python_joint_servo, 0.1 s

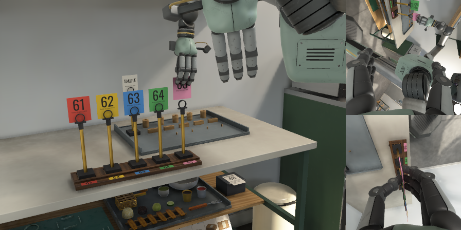R joints 116 51 -112 121 -69 15 30, 468 -191 307, 4 19 -98, -66 74 12, 0, tips 0 -9 144, 23 4 147, 0 4 147, -23 6 145. L joints 56 142 -61 129 -41 85 -132, 206 367 495, 11 -87 -47, 24 -44 87, 126, tips 0 76 145, 23 -74 147, 0 -74 147, -23 -74 147. Torso joints 894. Base. Camera 101 1000 527, 31 -91 -27, -95 -31 -3
right.servo_j([2.031, 0.884, -1.950, 2.109, -1.208, 0.268, 0.526])
right.gripper.move(0.000)
right.move_thumb(0.000, -0.009, 0.144)
right.move_index(0.023, 0.004, 0.147)
right.move_middle(0.000, 0.004, 0.147)
right.move_ring(-0.023, 0.006, 0.145)
left.servo_j([0.972, 2.486, -1.065, 2.252, -0.708, 1.483, -2.296])
left.gripper.move(0.126)
left.move_thumb(0.000, 0.076, 0.145)
left.move_index(0.023, -0.074, 0.147)
left.move_middle(0.000, -0.074, 0.147)
left.move_ring(-0.023, -0.074, 0.147)
torso.move(0.894)
base.move(0.000, 0.000, 0.000)

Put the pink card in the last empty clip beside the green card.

right.servo_j([2.023, 0.883, -1.952, 2.108, -1.203, 0.260, 0.525])
right.move_thumb(0.000, 0.000, 0.140)
right.move_index(0.023, -0.001, 0.145)
right.move_middle(0.000, -0.003, 0.143)
right.move_ring(-0.023, 0.001, 0.143)
